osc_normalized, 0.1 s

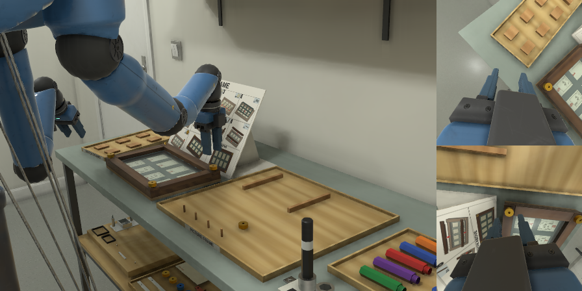R 610 100 959, 0 0 -100, -99 -15 0, 38. L 393 575 971, 49 29 -82, 51 -86 0, 46. Base. Camera -360 -1065 1470, 62 72 -31, 75 -66 -5

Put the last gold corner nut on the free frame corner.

[0.000, 0.000, 0.000, 0.000, 0.000, 0.000, 0.20, 0.001, 0.001, 0.008, 0.000, 0.000, 0.000, 0.02, 0.000, 0.000, 0.000]
